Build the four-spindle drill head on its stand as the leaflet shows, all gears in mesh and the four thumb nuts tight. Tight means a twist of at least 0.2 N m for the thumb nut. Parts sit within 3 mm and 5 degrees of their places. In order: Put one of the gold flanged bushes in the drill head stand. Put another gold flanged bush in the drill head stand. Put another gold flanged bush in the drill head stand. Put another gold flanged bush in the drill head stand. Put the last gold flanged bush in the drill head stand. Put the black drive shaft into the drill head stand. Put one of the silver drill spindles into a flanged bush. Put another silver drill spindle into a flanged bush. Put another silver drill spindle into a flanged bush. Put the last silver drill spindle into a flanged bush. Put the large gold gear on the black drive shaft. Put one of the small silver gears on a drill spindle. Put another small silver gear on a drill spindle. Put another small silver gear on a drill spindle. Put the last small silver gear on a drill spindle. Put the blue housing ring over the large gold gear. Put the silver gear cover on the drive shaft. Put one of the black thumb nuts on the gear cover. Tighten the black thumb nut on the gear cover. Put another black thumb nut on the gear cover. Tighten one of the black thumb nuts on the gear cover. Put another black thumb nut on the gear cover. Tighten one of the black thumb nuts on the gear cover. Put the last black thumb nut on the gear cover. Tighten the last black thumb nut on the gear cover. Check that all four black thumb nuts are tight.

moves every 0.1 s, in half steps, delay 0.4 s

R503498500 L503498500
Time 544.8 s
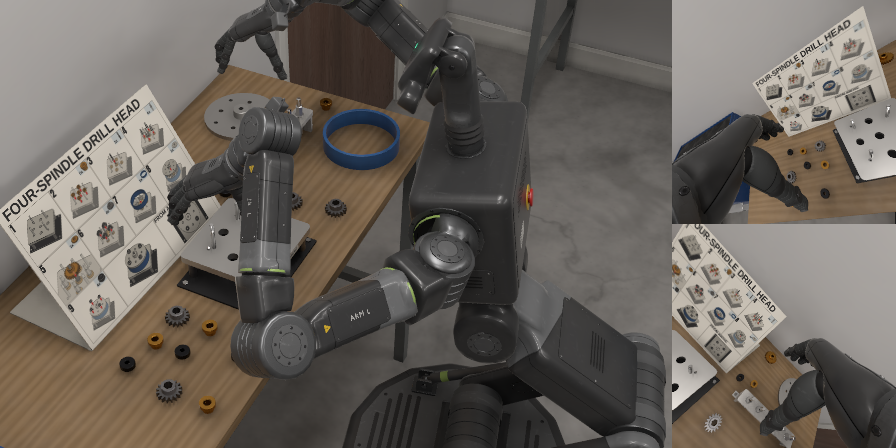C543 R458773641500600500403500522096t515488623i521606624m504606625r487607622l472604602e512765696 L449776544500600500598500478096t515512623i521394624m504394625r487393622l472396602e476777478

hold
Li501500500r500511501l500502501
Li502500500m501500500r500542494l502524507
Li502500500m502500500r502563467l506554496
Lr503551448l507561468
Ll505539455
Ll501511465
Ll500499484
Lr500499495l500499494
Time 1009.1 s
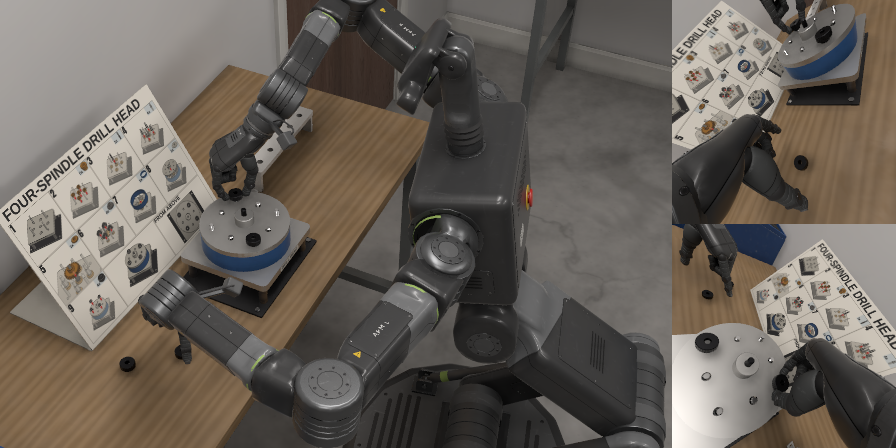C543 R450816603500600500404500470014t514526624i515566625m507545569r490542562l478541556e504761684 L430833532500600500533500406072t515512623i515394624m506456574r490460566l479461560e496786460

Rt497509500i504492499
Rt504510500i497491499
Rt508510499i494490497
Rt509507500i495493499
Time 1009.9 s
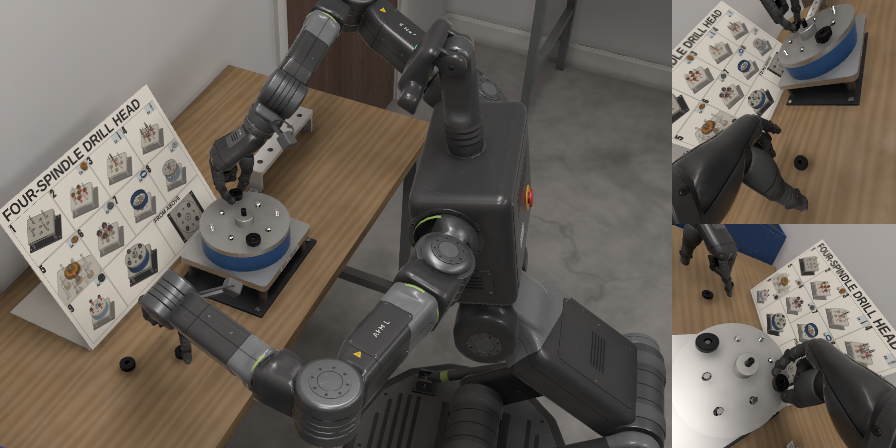C543 R450816603500600500404500471002t500534624i529557625m507545569r490542562l478541556e504761684 L430833532500600500533500406072t515512623i515394624m506456574r490460566l479461560e496786460

Rt512507498i494495497
Rt511508498i494494498
Rt510509498i494493498
Rt509510497
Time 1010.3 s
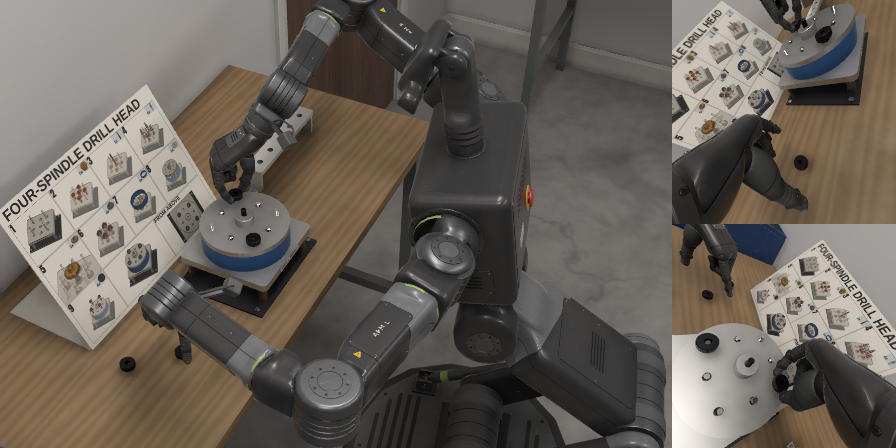C543 R450816603500600500404500470006t503531624i526559625m507545569r490542562l478541556e504761684 L430833532500600500533500406072t515512623i515394624m506456574r490460566l479461560e496786460

Rt504500500i497501500
Rt502497500i499504500
Rt501496500i500505500
Rt497497499i503503499
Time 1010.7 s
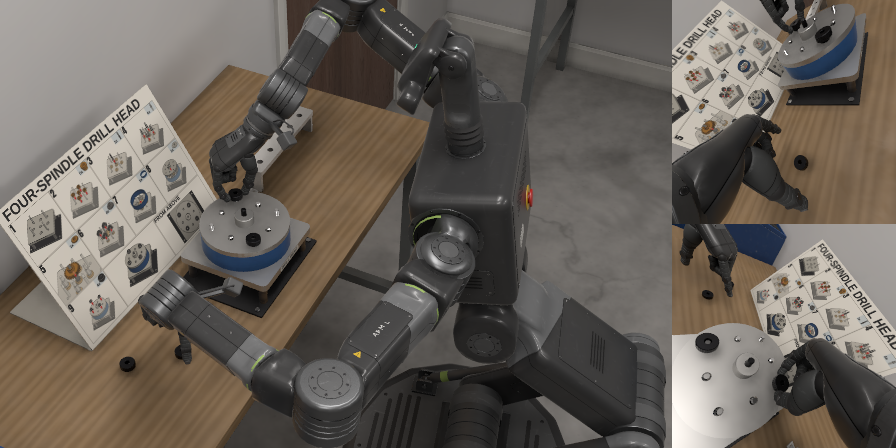C543 R450816603500600500404500470011t511528625i518564626m507545569r490542562l478541556e504761684 L430833532500600500533500406072t515512623i515394624m506456574r490460566l479461560e496786460

Rt490500500i509500500
Rt485505500i513495500
Rt486508500i513493500
Rt493509499i507492499
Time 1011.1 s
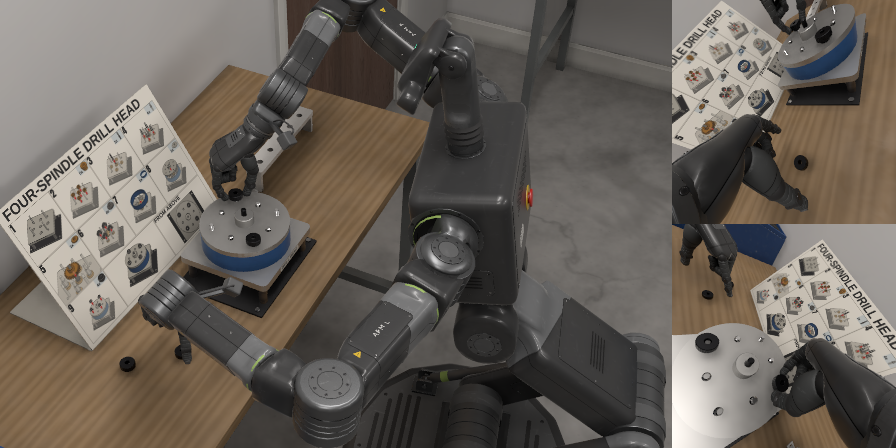C543 R450816603500600500404500470016t515525625i515567626m507545569r490542562l478541556e504761684 L430833532500600500533500406072t515512623i515394624m506456574r490460566l479461560e496786460

Rt502510500i500491499
Rt508510499i495490498
Rt509510499i494490498
Rt509506499i495494498
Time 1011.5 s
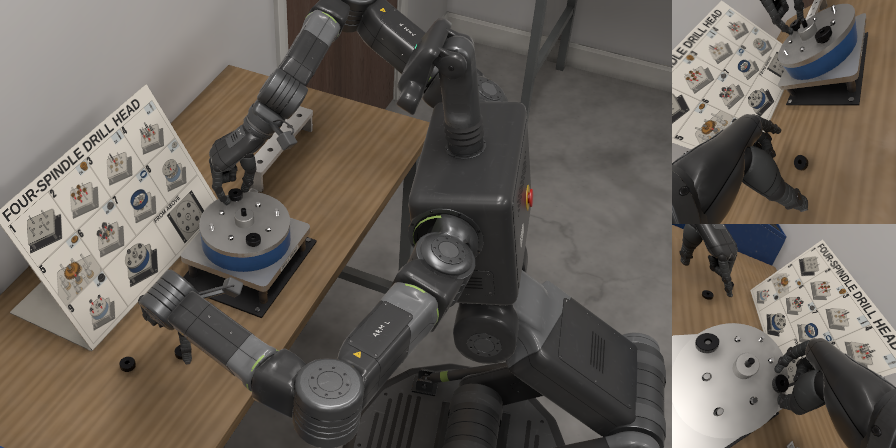C543 R450816603500600500404500471012t500528625i529564625m507545569r490542562l478541556e504761684 L430833532500600500533500406072t515512623i515394624m506456574r490460566l479461560e496786460

Rt509505500i495495498
Rt510505499i495495497
Rt511506498i495495497
Rt512507498i494495497
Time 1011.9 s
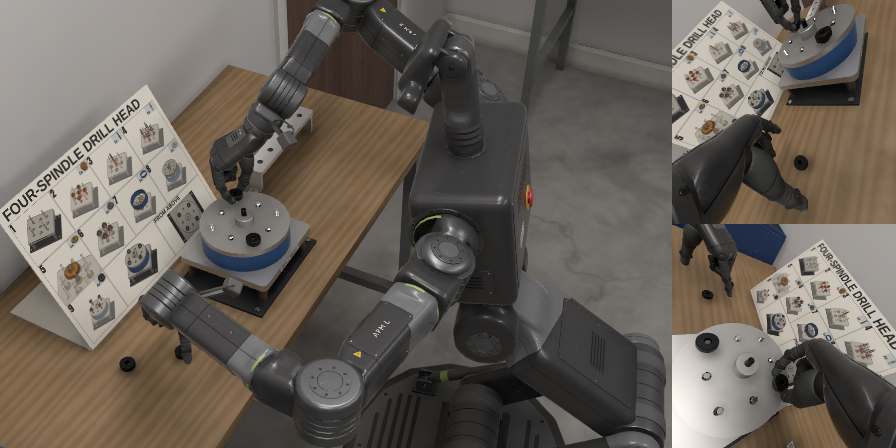C543 R450816603500600500404500471002t500534624i529557625m507545569r490542562l478541556e504761684 L430832532500600500533500406072t515512623i515394624m506456574r490460566l479461560e496786460

Rt511508498i493494498
Rt511509498i494493498
Rt509510497i495492497
Rt508510497i498491497
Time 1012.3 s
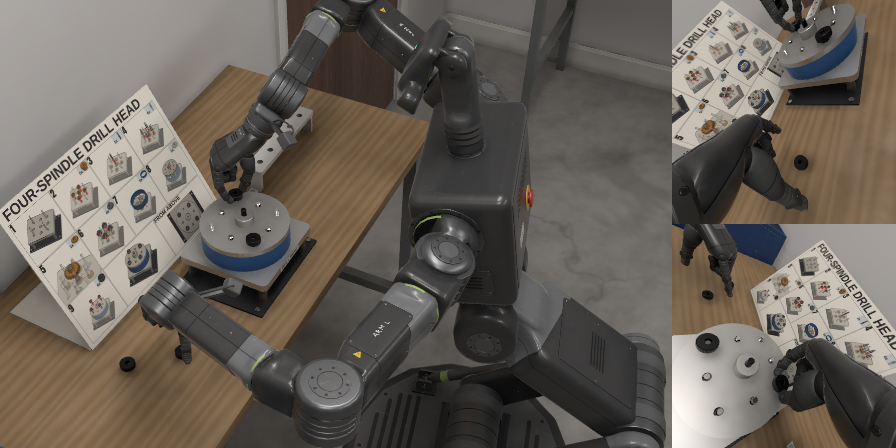C543 R450816603500600500404500470006t504531624i525560625m507545569r490542562l478541556e504761684 L430833532500600500533500406072t515512623i515394624m506456574r490460566l479461560e496786460

Rt502498500i498503500
Rt501496500i500505500
R503498500t499496500i502505500
Rt494499500i507502500
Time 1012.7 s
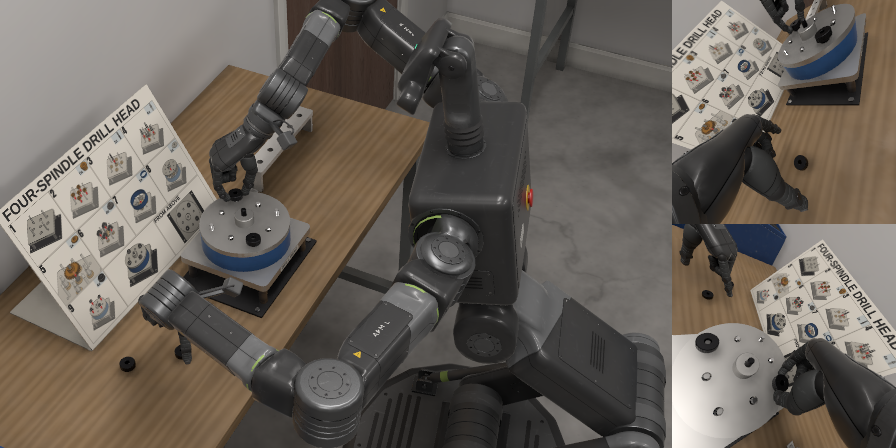C543 R450816603500600500404500470011t512528625i517564626m507545569r490542562l478541556e504761684 L430833532500600500533500406072t515512623i515394624m506456574r490460566l479461560e496786460

Rt487503500i512497500
Rt485507500i514493500
Rt489508500i509492500
Rt498509499i502492499
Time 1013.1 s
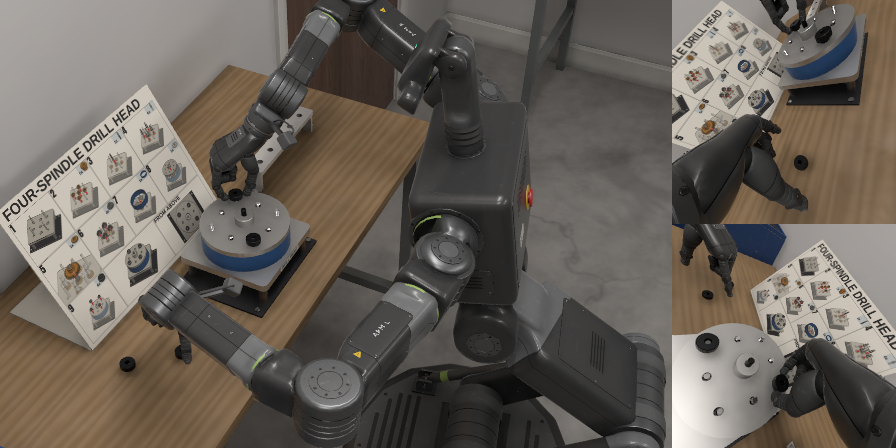C543 R450816603500600500404500470017t514525624i516568625m507545569r490542562l478541556e504761684 L430832532500600500533500406072t515512623i515394624m506456574r490460566l479461560e496786460

Rt506510499i496490498
Rt509510498i494490497
Rt509506500i495494499
Rt509506500
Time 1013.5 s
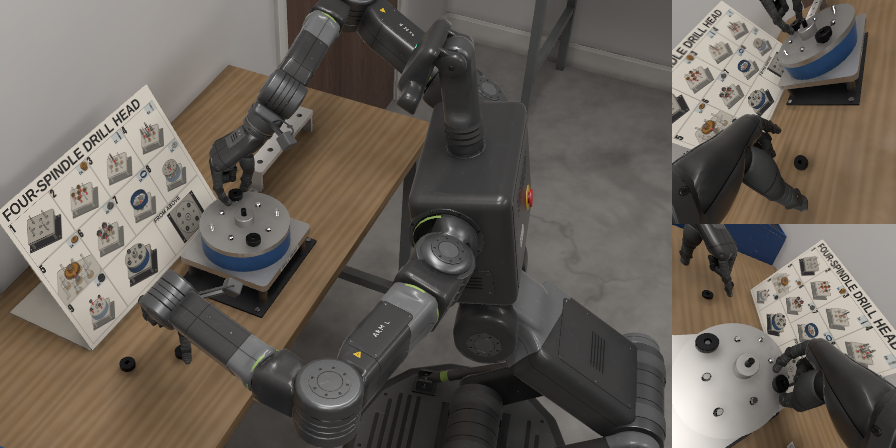C543 R450816603500600500404500471010t498529625i531563625m507545569r490542562l478541556e504761684 L430833532500600500533500406072t515512623i515394624m506456574r490460566l479461560e496786460

Rt510505500i495495498
Rt511506499i495495497
Rt512506498i494495497
Rt512507497i494494497
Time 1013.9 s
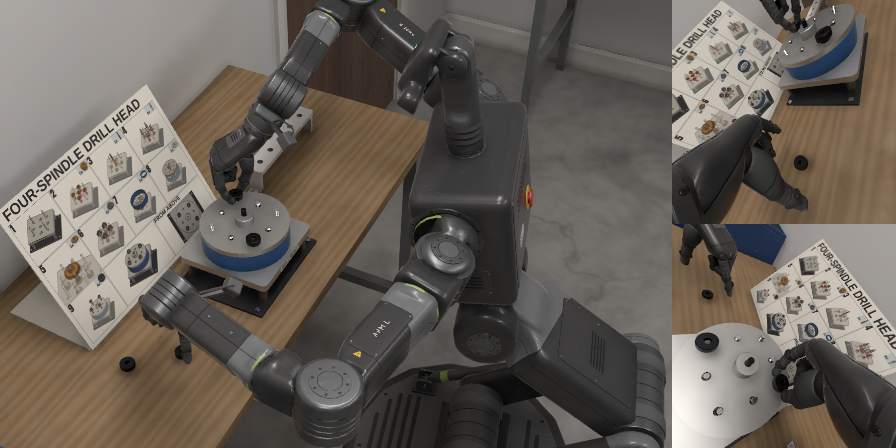C543 R450816603500600500404500471002t500534624i528558625m507545569r490542562l478541556e504761684 L430833532500600500533500406072t515512623i515394624m506456574r490460566l479461560e496786460

Rt511509497i493494497
Rt510510497
Rt509511497i497492497
Rt504500500i498502500
